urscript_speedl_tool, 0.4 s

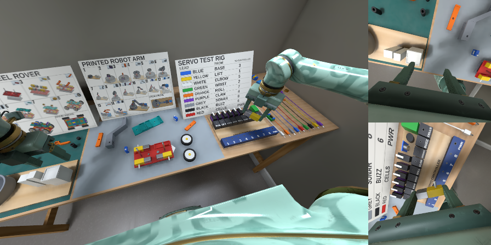R 298 393 359, 1 100 0, 74 0 -67, 63. L -430 389 152, 0 100 0, 97 0 26, 73. Base. Camera 535, 0 78 62, 100 0 0

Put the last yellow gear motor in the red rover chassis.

speedl(in_tool([-0.213, -0.152, 0.016, 0.00, 0.00, -0.66]), a=5) # right
rq_move(129) # right
speedl(in_tool([0.000, 0.000, 0.000, 0.00, 0.00, 0.00]), a=5) # left
rq_move(86) # left
set_base([0.000, 0.000, 0.000])
